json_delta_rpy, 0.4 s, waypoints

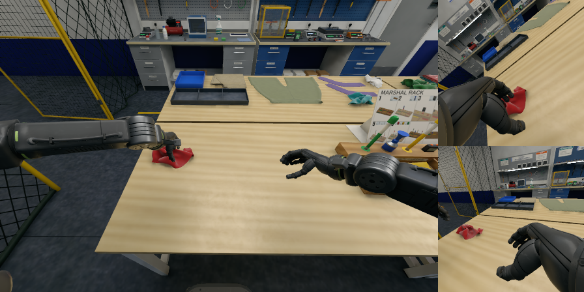R 440 -211 233, 1 71 -71, 100 -1 1, 48, tips 13 9 104, 18 70 105, 3 70 105, -11 70 102, -23 72 92. L 525 160 210, -1 -9 -100, -100 0 1, 47, tips 12 -10 105, 18 -69 105, 3 -69 105, -11 -70 102, -23 -71 92. Base. Head 0 45. Camera 134 2 637, 71 0 -71, 0 -100 0

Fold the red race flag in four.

{"right": {"position": {"x": 0.2, "y": -0.5, "z": -0.2}, "rotation": {"roll": 0.1, "pitch": 0.0, "yaw": 0.0}, "thumb": {"thumb_x": 0.1, "thumb_y": 0.3, "thumb_z": 0.0}, "index": {"index_x": 0.0, "index_y": 0.1, "index_z": 0.0}, "middle": {"middle_x": 0.0, "middle_y": 0.1, "middle_z": 0.0}, "ring": {"ring_x": 0.0, "ring_y": -0.4, "ring_z": 0.0}, "little": {"little_x": 0.1, "little_y": 0.0, "little_z": 0.0}}, "left": {"position": {"x": 0.2, "y": -0.5, "z": 0.0}, "rotation": {"roll": 0.1, "pitch": 0.0, "yaw": 0.0}, "thumb": {"thumb_x": 0.1, "thumb_y": 0.3, "thumb_z": 0.0}, "index": {"index_x": 0.0, "index_y": -0.2, "index_z": 0.0}, "middle": {"middle_x": 0.0, "middle_y": -0.2, "middle_z": 0.0}, "ring": {"ring_x": 0.0, "ring_y": -0.2, "ring_z": 0.0}, "little": {"little_x": 0.1, "little_y": 0.0, "little_z": 0.0}}, "base": {"forward": 0.6, "left": 46.5, "turn_left": 0.0}}
